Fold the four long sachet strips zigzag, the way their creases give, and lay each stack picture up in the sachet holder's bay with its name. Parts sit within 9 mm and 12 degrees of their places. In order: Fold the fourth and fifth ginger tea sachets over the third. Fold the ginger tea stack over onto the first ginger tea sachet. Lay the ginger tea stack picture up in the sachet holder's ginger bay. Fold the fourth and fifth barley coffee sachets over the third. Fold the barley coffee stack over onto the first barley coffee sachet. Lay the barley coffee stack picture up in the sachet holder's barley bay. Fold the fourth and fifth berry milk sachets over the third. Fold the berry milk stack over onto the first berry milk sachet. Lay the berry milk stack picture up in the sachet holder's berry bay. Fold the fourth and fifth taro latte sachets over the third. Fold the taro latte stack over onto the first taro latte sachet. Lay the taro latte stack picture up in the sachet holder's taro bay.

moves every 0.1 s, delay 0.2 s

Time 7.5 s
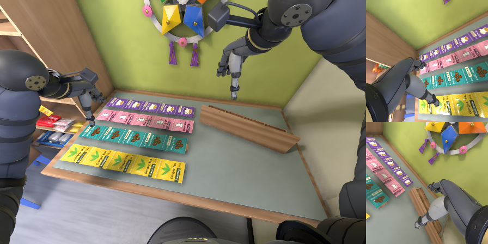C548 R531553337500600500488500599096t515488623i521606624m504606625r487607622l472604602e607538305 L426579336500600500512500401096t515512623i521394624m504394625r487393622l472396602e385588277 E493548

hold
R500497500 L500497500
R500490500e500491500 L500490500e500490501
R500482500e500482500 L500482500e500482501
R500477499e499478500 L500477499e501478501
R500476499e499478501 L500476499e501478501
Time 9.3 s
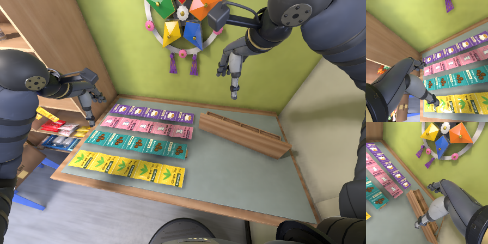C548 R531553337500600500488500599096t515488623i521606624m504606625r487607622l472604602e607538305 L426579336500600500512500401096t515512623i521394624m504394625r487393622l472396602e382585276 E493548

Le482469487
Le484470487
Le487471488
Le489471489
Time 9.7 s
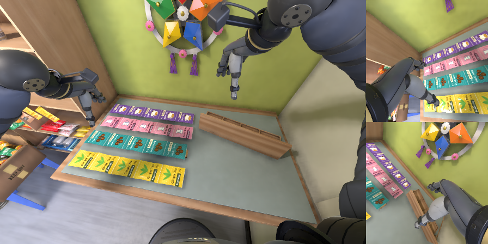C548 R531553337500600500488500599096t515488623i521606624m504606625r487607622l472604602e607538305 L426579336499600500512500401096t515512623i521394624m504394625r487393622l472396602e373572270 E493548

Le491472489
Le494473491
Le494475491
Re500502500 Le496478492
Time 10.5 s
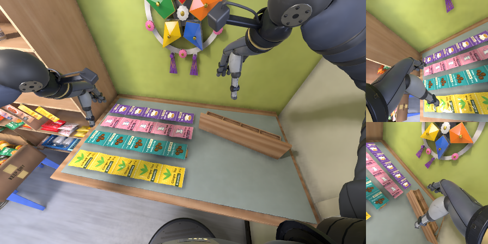C548 R531553337500600500488500599096t515488623i521606624m504606625r487607622l472604602e607538305 L426579336500600500512500401096t515512623i521394624m504394625r487393622l472396602e367549262 E493548

Le501479494
Le502480495
Le503478495
Le503479495
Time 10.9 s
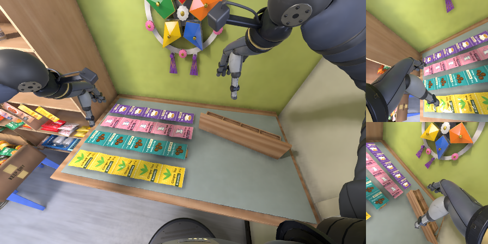C548 R531553337500600500488500599096t515488623i521606624m504606625r487607622l472604602e607538305 L426579336500600500512500401096t515512623i521394624m504394625r487393622l472396602e367539259 E493548

hold
hold
hold
hold
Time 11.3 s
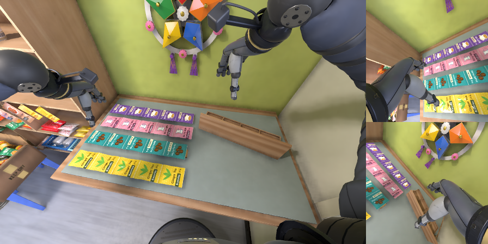C548 R531553337500600500488500599096t515488623i521606624m504606625r487607622l472604602e607538305 L426579336500600500512500401096t515512623i521394624m504394625r487393622l472396602e368532257 E493548

Lt500501500i500499500
Lt500506498i500493497m500496498r500499499
Lt500514493i500484491m500489494r500492496l500496497
Lt502520487i500479485m500481487r500484490l499489492
Lt502518486i500483487m500481486r500482488l499485488
Lt499510491i500490490r500488491l498485486
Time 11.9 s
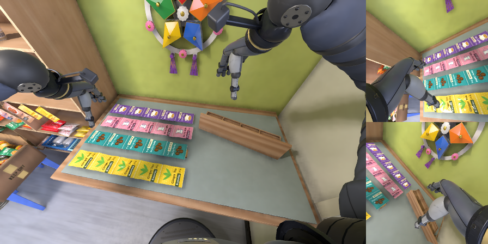C548 R531553337500600500488500599096t515488623i521606624m504606625r487607622l472604602e607538305 L426579336500600500512500401096t515518621i521389622m504389623r487391620l472395602e368532257 E493548

Lt499504496i500495495m500494495r500493494
Lt499501498i500497497r500495495
Lm500499499r500496496l499497496
R500500501499499500500 L501501500t500494506i500509508m500508507r500509507l501508507
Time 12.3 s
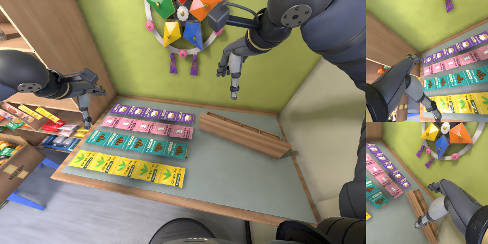C548 R531553337500600500488500599096t515488623i521606624m504606625r487607622l472604602e607538305 L426579336500600500512500401096t515535608i521371608m504371609r487373608l471380590e368532257 E493548

R501501504498498499500 L501502500t500488509i500513510m500512510r500512510l501512510
R501502510495496498500e499494499 L502505500t500488509i500514511m500513510r500512509l501512510
R502503517491493496500e496492501 L504508500t500491506i500514509m500513509r500512508l500507505
R503503524488491494500 L506511500t500495503i500513507m500513507r500512507
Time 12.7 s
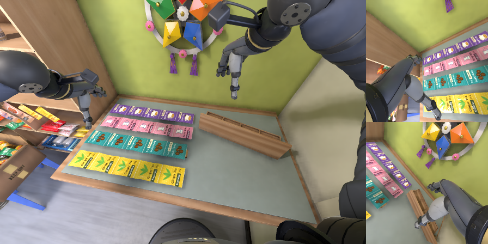C548 R531553338500600498487502599096t515488623i521606624m504606625r487607622l472604602e607539305 L426579336500600500512500401096t515531612i521377614m504377615r487378612l472389597e368532258 E493548

R503505529487490493500 L507515500t500496502i500508504m500506503r500510505
R503507534487489492500 L509519501t500497501i500505502m500506502
R502509540488488491500 L510522501500499499500t500494503i500502501e504501510
R499514537490490491500 L512525500t500492504
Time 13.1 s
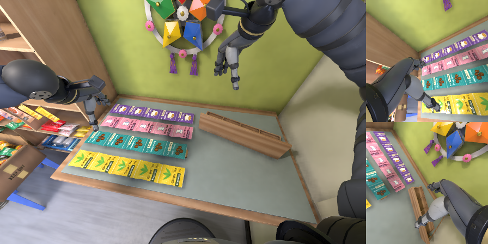C548 R533555347510598482476520595096t515488623i521606624m504606625r487607622l472604602e603537308 L429584336500600500512500401096t516521618i521393623m504391624r487392621l472396602e368533260 E493548

R492519526494492492500 L512526500501499499500t500497501i500502501
R484521507499494492500 L513526500t500501500i500500501
R476521482505495492500e492496503 L512525499t500497502m500501501
R473520465510497493500e499489498 L513525499t500487503i500505501m500504501
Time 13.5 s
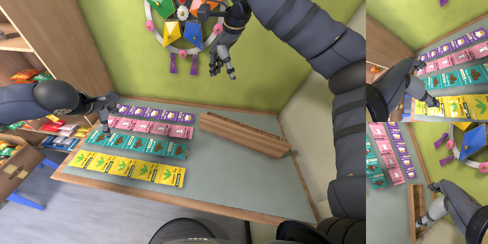C548 R532561361526592470465538586096t515488623i521606624m504606625r487607622l472604602e591537315 L434595336501600500513500401096t515513622i521395624m504395625r487394621l472396602e370534265 E493548

R475516457514500494500e498489498 L513526499501499499500t500496502i500499500m500500501
R477513459517502495500e495484498 L513526499t500494502i500502501m500502500
R480512465518503496500e490480499 L512526500500499499500t500505499i500495498m500498499
R483510470518504497500e486476499 L512526501t500503499
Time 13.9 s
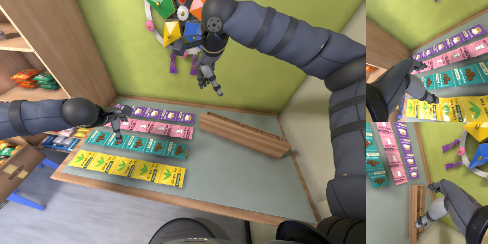C548 R522569350537591483466531589096t515488623i521606624m504606625r487607622l472604602e589534316 L439606336502600501514501401093t516506624i521401626m504397626r487394621l472396602e373538272 E493548

R485509473518504498500e480472498 L513526501
R487508476519504499500e474465495 L513526500501499500500i500498500m500499500
R488507477519504499500e467464494 L512525499501499499500
R489506478518505499500e459466493 L511523499
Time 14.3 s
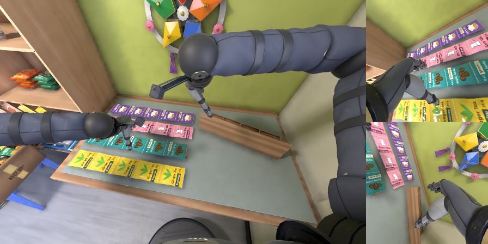C548 R514574337542591507471506596096t515488623i521606624m504606625r487607622l472604602e582523315 L445618336503600501515500401096t515511623i521396624m504395625r487394621l472396602e377543279 E493548

R489507480518505499500e451467491 L509520500
R489507482519505499500e444469488 L508517501
R490506483519505500500e441481489 L507514500
R491506483518505500500e443495493 L505510500
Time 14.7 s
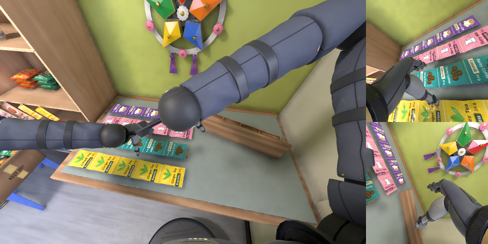C548 R510577329545585530478478595096t515488623i521606624m504606625r487607622l472604602e565508312 L450628336503600502515501401096t515511623i521395624m504394625r487394621l472396602e381549285 E493548

R491506483518504499500e441503493 L503506500
R492507484518504499500e437499482 L501503500
R493506487516504499500e442494473
R495503491511503500500e461495477 L500500499
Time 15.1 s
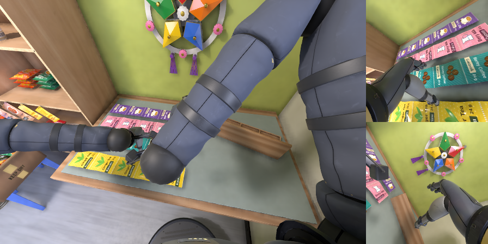C548 R506579322548573549484452586096t515488623i521606624m504606625r487607622l472604602e539504308 L452633336503600502515501401096t515511623i521395624m504394625r487394621l472396602e384552287 E493548

Re483498489
hold
hold
hold
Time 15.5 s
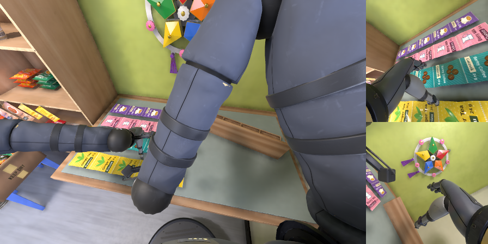C548 R504580319550563559487438577096t515488623i521606624m504606625r487607622l472604602e522502300 L453633336504600502515501401096t515511623i521395624m504394625r487394621l472396602e384552288 E493548

hold
hold
hold
hold
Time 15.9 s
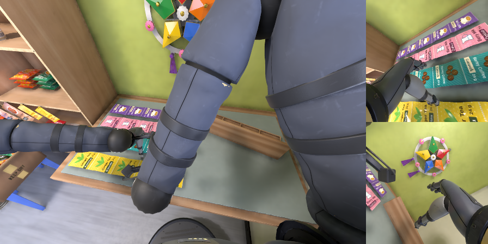C548 R504581318550564559487439578096t515488623i521606624m504606625r487607622l472604602e522502299 L452633336503600502515501401096t515511623i521395624m504394625r487394621l472396602e384552287 E493548

hold
R501500500
hold
hold
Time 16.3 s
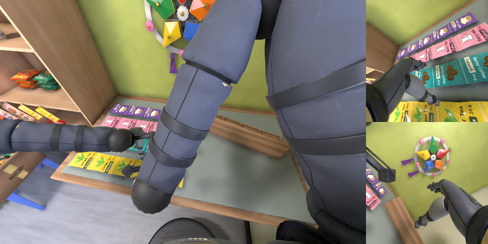C548 R504581318550564559487439578096t515488623i521606624m504606625r487607622l472604602e522502299 L452633336503600502515501401096t515511623i521395624m504394625r487394621l472396602e384552288 E493548

hold
B493500492
B480500477
B466501459
R503497494501501500500 L503497495 B455502445
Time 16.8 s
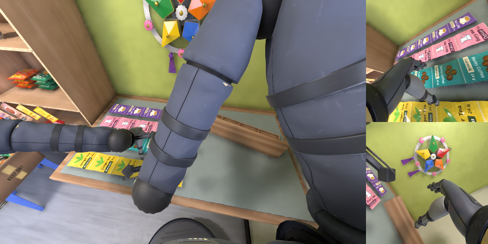C548 R504581318550564558487439578096t515488623i521606624m504606625r487607622l472604602e522502299 L453634336504600501515501401096t515511623i521395624m504394625r487394621l472396602e384552286 E493548

L504497496 B448503437
R502499497 B445503435
B447503438
B454503446
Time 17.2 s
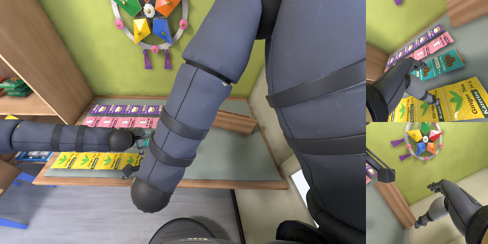C548 R504580319551563558488438578096t515488623i521606624m504606625r487607622l472604602e518502303 L452633336503600502515501401096t515511623i521395624m504394625r487394621l472396602e381552288 E493548

B464502458
B478501476
hold
R497502505 L497502503
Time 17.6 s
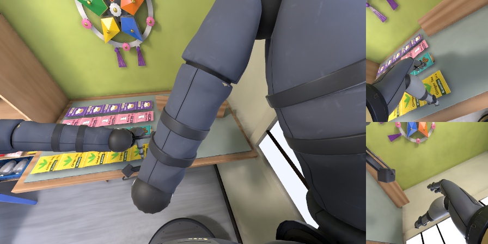C547 R504580319551563559487438578096t515488623i521606624m504606625r487607622l472604602e521502301 L452633337503600502515501401096t515511623i521395624m504394625r487394621l472396602e384553289 E493548

hold
R499500501500499500500
hold
hold
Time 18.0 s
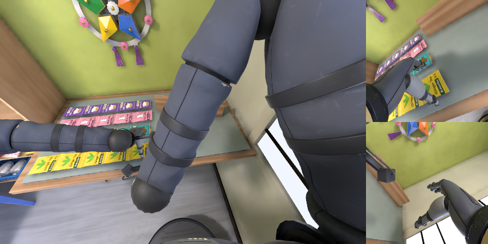C548 R504581318551563558487439578096t515488623i521606624m504606625r487607622l472604602e522502299 L453633336504600501515501401096t515511623i521395624m504394625r487394621l472396602e384552287 E493548

hold
hold
hold
hold
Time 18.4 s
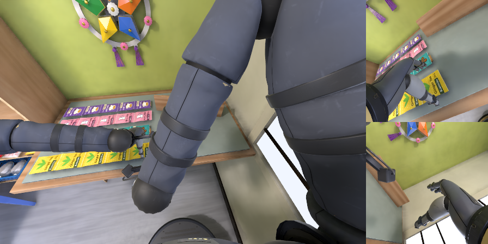C548 R504580319550563559487438578096t515488623i521606624m504606625r487607622l472604602e522502300 L452633336503600502515501401096t515511623i521395624m504394625r487394621l472396602e384552288 E493548

hold
R500501499499500500500
R499505499498501501500
R499510498495501502500
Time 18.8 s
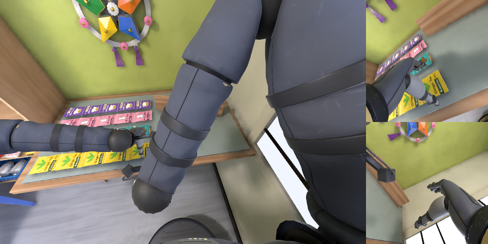C548 R504580319550563559487439578096t515488623i521606624m504606625r487607622l472604602e522502300 L452633336503600502515501401096t515511623i521395624m504394625r487394621l472396602e384552288 E493548

R498515496493502503500
R498518493491503503500
R497523490489503504500
R496526489487504505500
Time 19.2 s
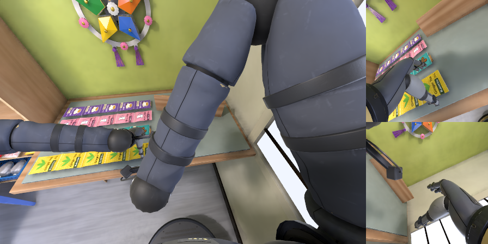C548 R503586317549570552491445583096t515488623i521606624m504606625r487607622l472604602e522504302 L452633336503600502515501401096t515511623i521395624m504394625r487394621l472396602e384552288 E493548

R495530486484505506500e506523518
R494532482482506507500e507528520
R493534479481507507500e507530520
R492536475479508507500e506533518
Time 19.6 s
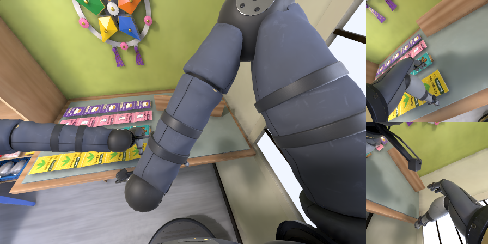C548 R501599310546583532500464593096t515488623i521606624m504606625r487607622l472604602e523512308 L452633336503600502515501401096t515511623i521395624m504394625r487394621l472396602e384552288 E493548

R490536470477509508500e508537518
R489536465476511508500e508541517
R488535461474512508500e509544515
R486532458473513508500e511547513
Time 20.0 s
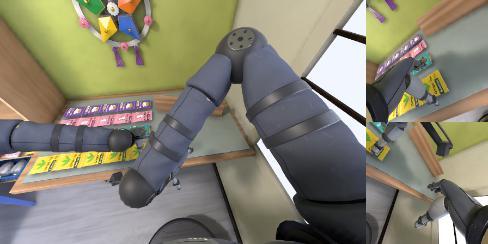C548 R497615297538592498515496599096t515488623i521606624m504606625r487607622l472604602e526527316 L452633336503600502515501401096t515511623i521395624m504394625r487394621l472396602e384552288 E493548

R485528455472515508500e512549510
R483525452471516507500e513552507
R481521451471518506500e512556502
R480516450470519505500e514558498
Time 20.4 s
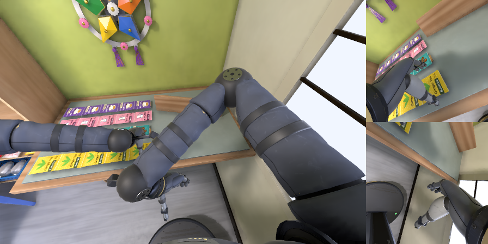C548 R490628276522586453534538586096t515488623i521606624m504606625r487607622l472604602e530548322 L452633336503600502515501401096t515511623i521395624m504394625r487394621l472396602e384553287 E493548

R479512451470520505500e516557494
R478508453470521503500e517557489
R477504456469522502500e517556484
R476502460469523500500e518556479
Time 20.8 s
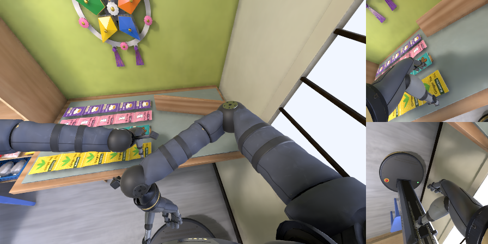C548 R481633256501561421548569554096t515488623i521606624m504606625r487607622l472604602e536572321 L452633336503600502515501401096t515511623i521395624m504394625r487394621l472396602e384552287 E493548

R475501464470524498500e518555474
R476500468471524497500e519551470
R477500473471523495500e519547466
R478501477472523494500e519544463
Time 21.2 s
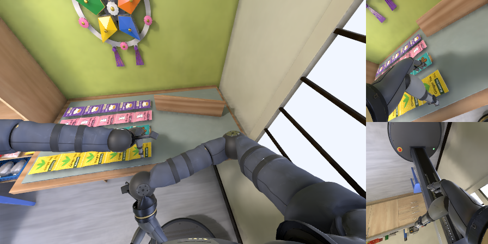C548 R467633235466515407558581492096t515488623i521606624m504606625r487607622l472604602e543596312 L452633336503600502515501401096t515511623i521395624m504394625r487394621l472396602e384552287 E493548

R480504480473523492500e519540460
R482506483474522491500e519535458
R484509486475520490500e518530457
R486512487476519489500e517526457
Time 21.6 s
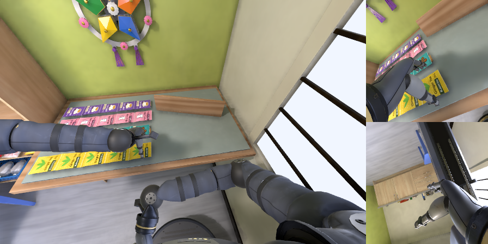C548 R457632226436484425554560441096t515488623i521606624m504606625r487607622l472604602e551616296 L452633336503600502515501401096t515511623i521395624m504394625r487394621l472396602e384552287 E493548

R489514488477518488500e517522457
R492516488479517487500e517518458
R495518488481515487500e516515460
R497519488482514488500
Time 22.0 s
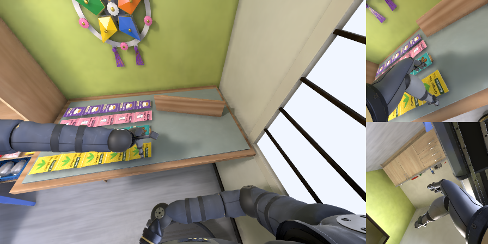C548 R450637223417475450543529414096t515488623i521606624m504606625r487607622l472604602e558628277 L452633336503600502515501401096t515511623i521395624m504394625r487394621l472396602e384552288 E493548

R499520488483513488500
R501519487485511489500
R503518487486509489500
R503517488488508490500
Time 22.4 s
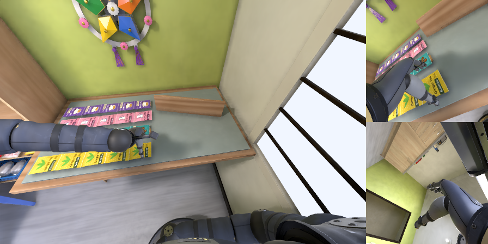C548 R448646218404483478523493403096t515488623i521606624m504606625r487607622l472604602e564633260 L452633336503600502515501401096t515511623i521395624m504394625r487394621l472396602e384552288 E493548

R503515488490507491500
R504512489492505493500
R504510491493504494500
R503508494495503495500
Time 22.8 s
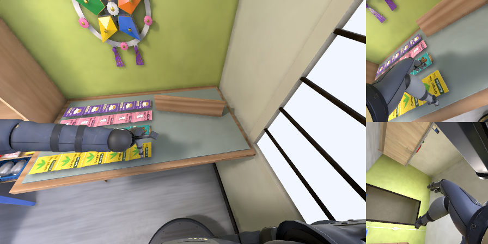C548 R449654213400495491510474404096t515488623i521606624m504606625r487607622l472604602e568634249 L452633336503600502515501401096t515511623i521395624m504394625r487394621l472396602e384552288 E493548

R502505496497502497500
hold
R500500499
R500500500500500500500
